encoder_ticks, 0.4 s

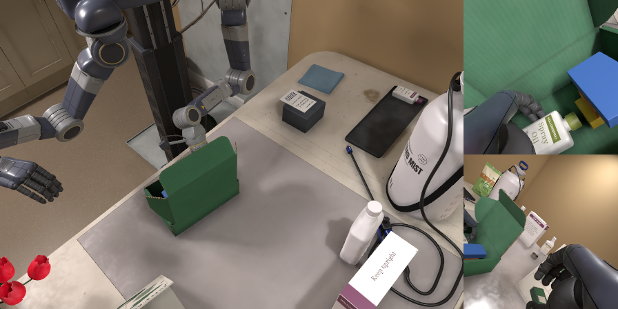R joints 102 47 -31 75 98 -115 -72, 275 -522 1000, 37 29 -88, 70 54 47, 31, tips 15 24 125, 21 70 126, 4 69 125, -13 70 121, -28 72 109. L joints -38 16 -32 85 -28 -79 74, 363 -136 771, 5 -12 -99, -100 -3 -5, 56, tips 15 -11 124, 24 -82 125, 6 -82 125, -10 -43 56, -22 -41 51. Torso joints 579. Base. Camera 981 -417 1719, -55 34 -76, 59 81 -6
3210,2587,1700,2901,3159,738,1231,31,15,24,125,21,70,126,4,69,125,-13,70,121,-28,72,109,1619,2226,1687,3014,1733,1146,2892,56,15,-11,124,24,-82,125,6,-82,125,-10,-43,56,-22,-41,51,579,0,0,2048

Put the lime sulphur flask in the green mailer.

3210,2587,1700,2902,3159,738,1231,31,15,24,125,21,70,126,4,69,125,-13,70,121,-28,72,109,1619,2227,1687,3015,1733,1146,2892,67,15,-6,124,24,-87,126,6,-87,125,-10,-42,64,-21,-39,56,579,0,0,2048
